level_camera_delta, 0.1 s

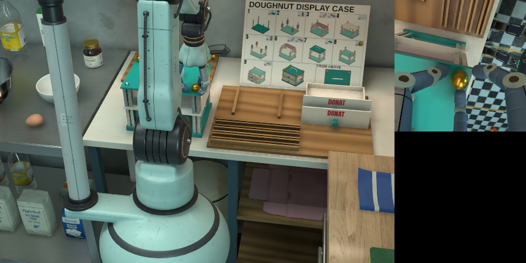R -35 905 1379, 0 100 -1, -48 -1 -87, 39, tips 0 -27 146, 24 14 147, -24 14 147. Base. Camera 1088, -2 61 79, 100 3 0

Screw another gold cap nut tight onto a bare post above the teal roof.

R500500500500498500500t500500500i500500500m500500500 B500500500
